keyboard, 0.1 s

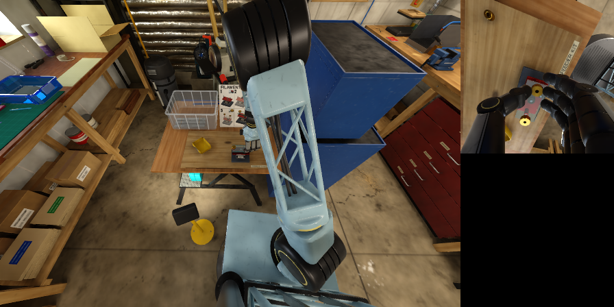R 114 740 574, 0 100 0, 27 0 -96, 20, tips 0 -22 175, 30 19 177, 0 21 178, -30 19 177. Camera 870, 0 82 57, 100 0 0

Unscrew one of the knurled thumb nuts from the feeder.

> r1 w1 q2 x17 middle 0 0 -1
